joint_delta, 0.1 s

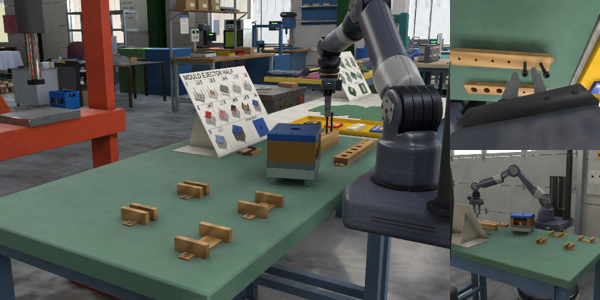R joints 51 53 53 0 74 -71, 429 -456 970, 0 0 -100, 34 -94 0, 28. Torso joints 513. Base. Camera -176 1190 1252, 52 -82 -23, -85 -53 -1

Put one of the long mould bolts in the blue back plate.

R500501500500500500472
